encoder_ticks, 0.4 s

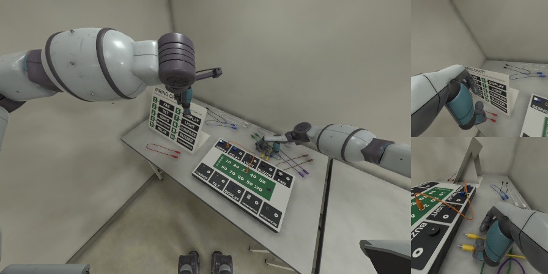R joints 70 60 -92 75 137 -48 -57, 599 -361 3, -34 30 -89, 66 75 0, 9, tips 24 38 133, 26 79 135, 9 54 93. L joints 102 42 -85 130 57 -105 103, 565 82 388, 0 0 -100, -94 -34 0, 9, tips 24 -37 133, 26 -80 135, 8 -54 93. Torso joints 546. Base. Head 0 51. Camera 134 0 740, 63 0 -78, 0 -100 0
2843,2731,1002,2905,3603,1498,1398,9,24,38,133,26,79,135,9,54,93,3204,2520,1079,3532,2693,859,3221,9,24,-37,133,26,-80,135,8,-54,93,546,0,0,2048,2048,2627

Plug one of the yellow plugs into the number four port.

2849,2742,981,2939,3606,1525,1403,8,25,38,133,26,79,135,9,54,93,3205,2521,1080,3532,2693,858,3221,10,24,-37,133,26,-79,135,8,-55,93,546,0,0,2048,2047,2625
